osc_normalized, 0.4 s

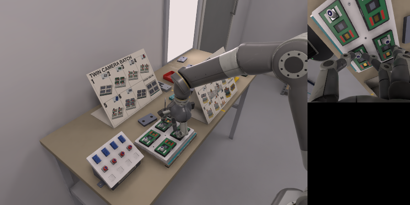R 607 -45 67, 5 -2 -100, 92 -39 6, 19, tips 0 -22 175, 30 99 175, 0 20 178, -30 103 173. Base. Camera 166 517 739, 59 -55 -59, -68 -73 0

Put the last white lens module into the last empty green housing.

[-0.005, 0.028, 0.131, 0.000, -0.009, 0.000, 0.63, 0.000, -0.009, 0.004, 0.000, 0.090, -0.068, 0.000, 0.000, 0.000, 0.000, 0.072, -0.057, 0.000, 0.000, 0.000]
